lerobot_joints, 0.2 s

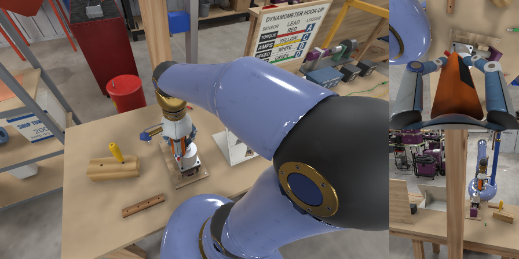R joints -15 -11 -7 127 -2 65 29, 335 35 251, -1 -1 -100, 94 -34 0, 40, tips 0 -23 145, 23 15 146, -28 19 145. Torso joints 592. Base. Camera 11 121 732, 59 -25 -77, -39 -92 0
{"j1.pos": -15.3, "j2.pos": -11.1, "j3.pos": -6.7, "j4.pos": 126.7, "j5.pos": -2.0, "j6.pos": 64.9, "j7.pos": 29.3, "grip.pos": 28, "thumb_x.pos": 0.0, "thumb_y.pos": -23.5, "thumb_z.pos": 145.2, "index_x.pos": 22.9, "index_y.pos": 14.7, "index_z.pos": 145.8, "middle_x.pos": -28.2, "middle_y.pos": 18.6, "middle_z.pos": 145.4, "t1.pos": 591.8, "forward.pos": 0.0, "left.pos": 0.0, "turn_left.pos": 0.0}

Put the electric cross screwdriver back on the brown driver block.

{"j1.pos": -15.8, "j2.pos": -11.0, "j3.pos": -5.7, "j4.pos": 124.3, "j5.pos": -1.7, "j6.pos": 67.3, "j7.pos": 30.0, "grip.pos": 18, "thumb_x.pos": -2.0, "thumb_y.pos": -2.3, "thumb_z.pos": 134.1, "index_x.pos": -16.5, "index_y.pos": 3.0, "index_z.pos": 120.8, "middle_x.pos": 15.7, "middle_y.pos": -5.2, "middle_z.pos": 114.3, "t1.pos": 591.9, "forward.pos": 0.0, "left.pos": 0.0, "turn_left.pos": 0.0}
